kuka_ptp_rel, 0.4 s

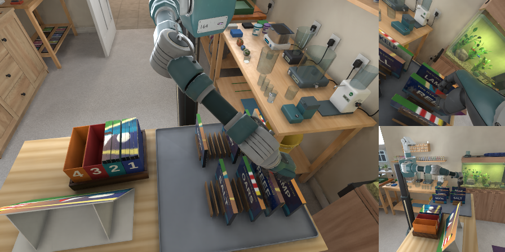R joints 87 19 -115 46 -37 50 111, 687 -51 180, -1 -1 -100, 27 96 -1, 8, tips 15 36 123, 23 59 124, 6 59 124, -10 40 61, -21 40 55. Torso joints 848. Base. Camera 856 -416 757, -60 27 -76, 40 92 1

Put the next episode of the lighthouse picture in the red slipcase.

PTP_REL {A1 11.81, A2 7.29, A3 -0.87, A4 11.86, A5 -1.46, A6 3.80, A7 7.33}
GRIP(0.0)
SET_ring({ring_x 0.1, ring_y 0.4, ring_z -2.5})
SET_little({little_x -0.5, little_y 0.6, little_z -2.2})
